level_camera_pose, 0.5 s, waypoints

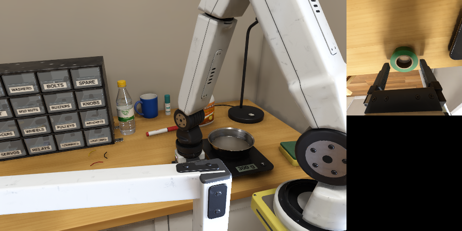R 30 423 497, 0 100 0, 97 0 24, 67. Camera 455, -2 42 91, 100 4 0
R507606374500600500597500524067

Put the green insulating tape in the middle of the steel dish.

R507609374499600499597501524067
